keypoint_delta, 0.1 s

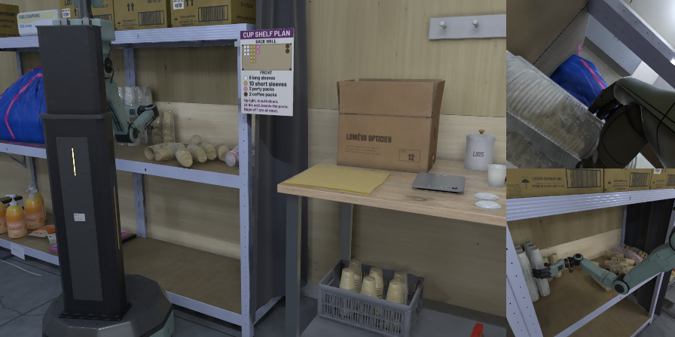R -753 290 2738, -26 -1 97, -97 3 -26, 81, tips 10 7 148, 27 107 150, 5 106 150, -16 107 145. Base. Camera 1326, 0 23 97, 100 1 0

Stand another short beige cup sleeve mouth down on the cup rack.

R500500500495500499504500501t503501500i500500500m500500500r500500500
